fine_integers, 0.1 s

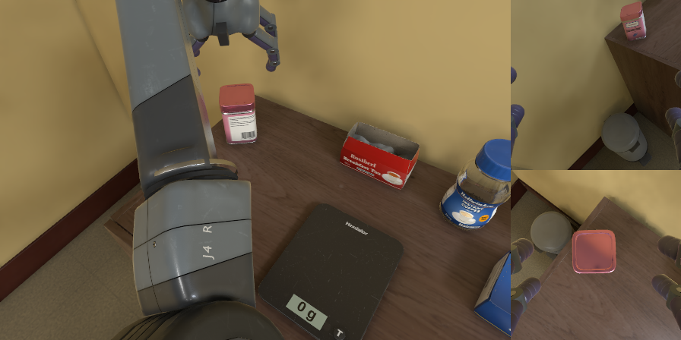R 822 102 223, 37 29 -88, 63 -78 1, 121, tips 22 -70 176, 22 70 176, -22 70 176, -22 -71 176. L 514 460 286, 81 -38 -44, -57 -71 -42, 151, tips 22 88 176, 22 -88 176, -22 -88 176, -22 88 176. Camera 414 -279 548, 49 42 -76, 59 -80 -7
82183,10194,22269,-27372,-9639,-6955,12136,2211,-7040,17634,2211,7016,17615,-2211,7018,17619,-2211,-7066,17591,51355,45992,28574,-23595,11909,-16491,15130,2211,8762,17588,2211,-8770,17584,-2211,-8770,17584,-2211,8770,17584

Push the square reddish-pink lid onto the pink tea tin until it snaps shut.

81004,9299,23561,-27381,-9656,-6803,12185,2211,-7057,17631,2211,7054,17609,-2211,6978,17643,-2211,-7073,17583,51374,46016,28562,-23593,11901,-16480,15130,2211,8762,17588,2211,-8771,17584,-2211,-8771,17584,-2211,8771,17584
